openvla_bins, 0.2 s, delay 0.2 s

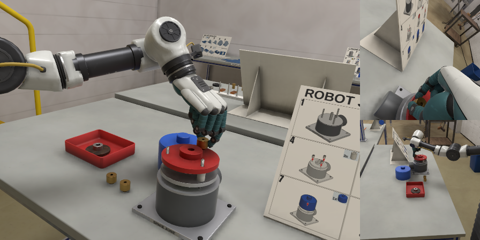R 51 42 610, -7 94 34, 83 24 -50, 0, tips 24 37 122, 17 60 125, 7 45 63, -10 43 56, -22 42 51. Base. Camera 387, 8 -94 -33

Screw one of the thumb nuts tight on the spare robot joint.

128 128 128 128 128 128 0 128 128 128 128 128 128 128 128 128 128 128 128 128 128 128 128 128 128
